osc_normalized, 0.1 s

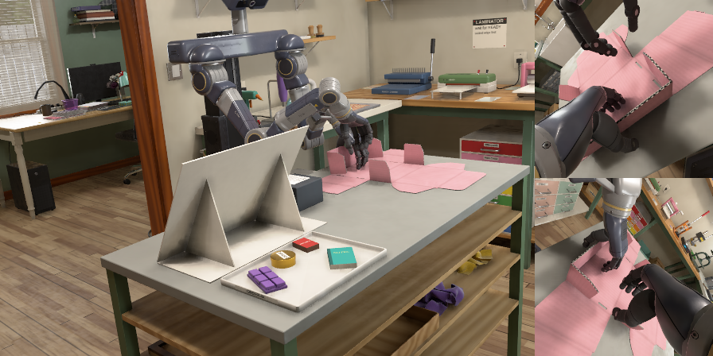R 530 11 954, 15 2 -99, -16 99 0, 38, tips 15 20 124, 21 74 125, 4 74 125, -12 73 121, -28 75 109. L 430 99 871, -10 -1 -99, -99 0 10, 72, tips 15 -4 124, 22 -94 125, 4 -88 125, -13 -90 122, -28 -91 109. Base. Camera 1661 -1440 1385, -71 65 -27, 69 72 -9

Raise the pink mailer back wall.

[0.133, 0.008, -0.016, 0.000, -0.004, -0.016, 0.36, 0.000, 0.000, 0.000, 0.003, -0.010, 0.003, 0.000, -0.012, 0.003, 0.000, -0.010, 0.000, 0.000, -0.013, 0.000, 0.000, 0.000, 0.000, 0.000, 0.000, 0.000, -0.63, 0.000, 0.000, 0.000, -0.001, 0.009, -0.001, 0.000, 0.000, 0.000, 0.000, 0.000, 0.000, 0.000, 0.000, 0.000, 0.000, 0.000, 0.000]
